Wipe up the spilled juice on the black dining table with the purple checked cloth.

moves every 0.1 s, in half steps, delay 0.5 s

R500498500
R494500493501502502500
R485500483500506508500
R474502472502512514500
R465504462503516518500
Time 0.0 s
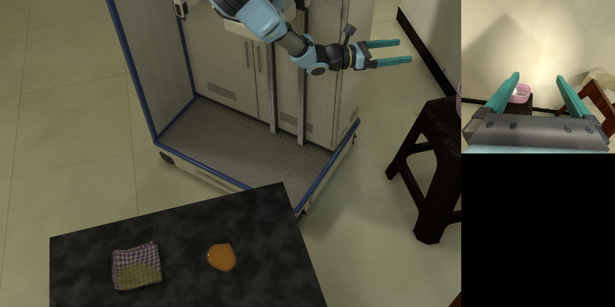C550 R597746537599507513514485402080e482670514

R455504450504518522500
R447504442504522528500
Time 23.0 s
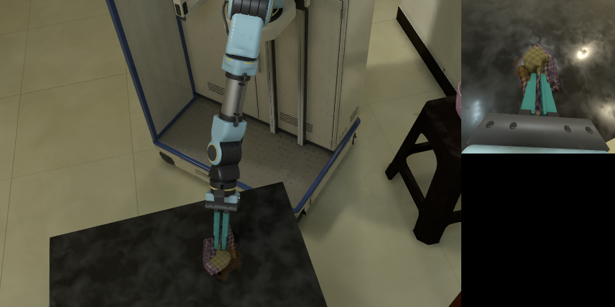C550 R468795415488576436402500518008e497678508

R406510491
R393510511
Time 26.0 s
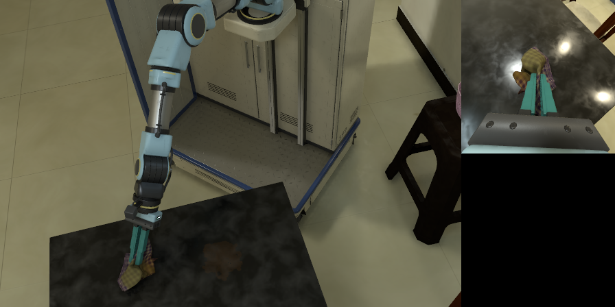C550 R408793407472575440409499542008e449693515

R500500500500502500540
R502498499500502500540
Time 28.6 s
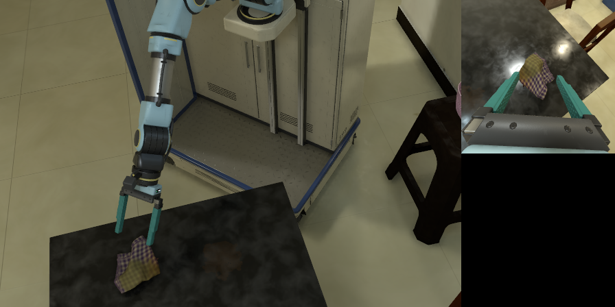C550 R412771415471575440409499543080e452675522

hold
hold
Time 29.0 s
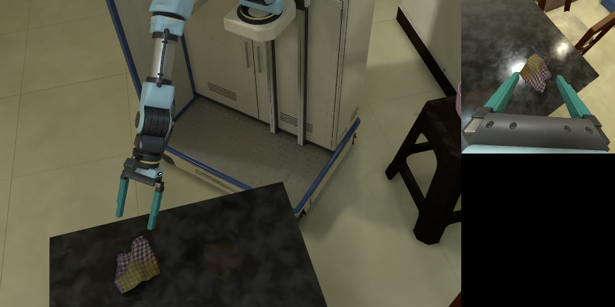C550 R414763419471575440409499543080e455665527

R501498502
hold
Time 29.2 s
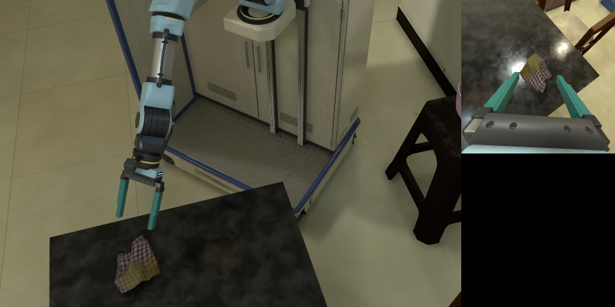C550 R414763418471575440409499543080e455665527

hold
hold
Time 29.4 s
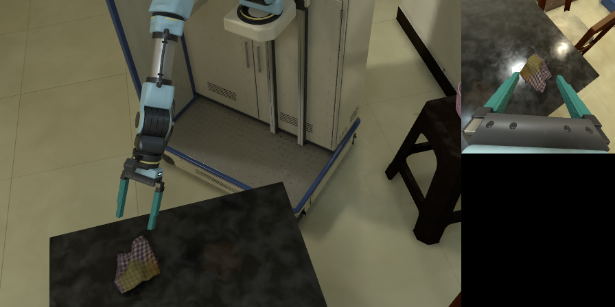C550 R414763418471575440409499543080e455665527

hold
hold
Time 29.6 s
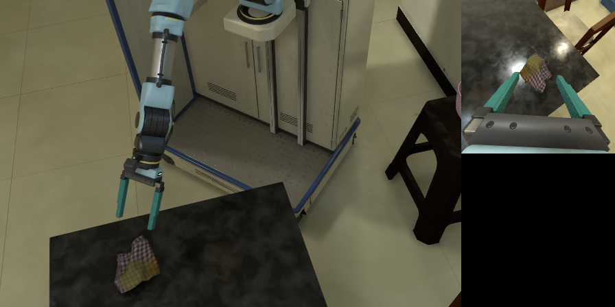C550 R414764419471575440409499543080e455665527

hold
hold
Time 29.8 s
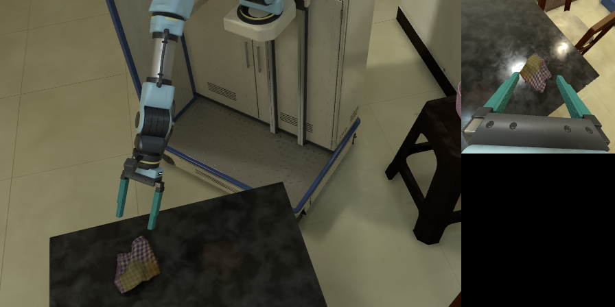C550 R414763419471575440409499543080e455665527

hold
hold
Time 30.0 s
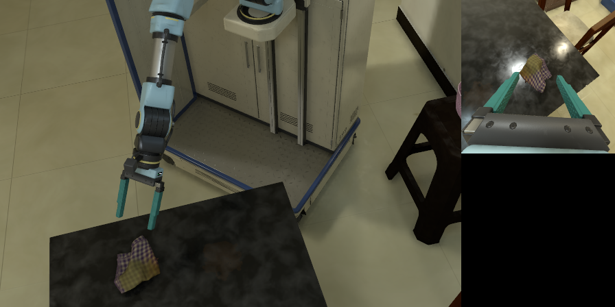C550 R414763419471575440409499543080e455665527

hold
hold
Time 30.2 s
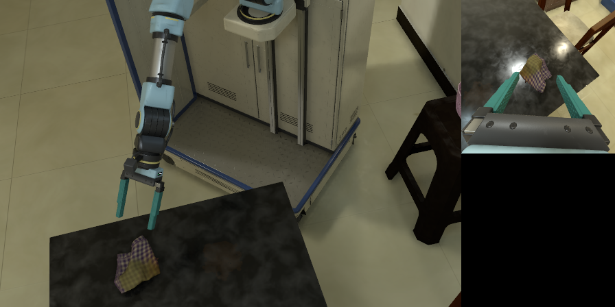C550 R414763419471575440409499543080e455665527

hold
hold
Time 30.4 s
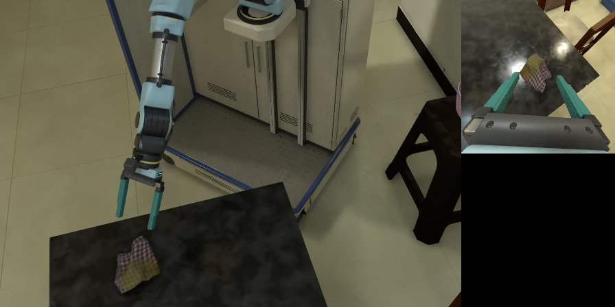C550 R414763419471575440409499543080e455665527

done
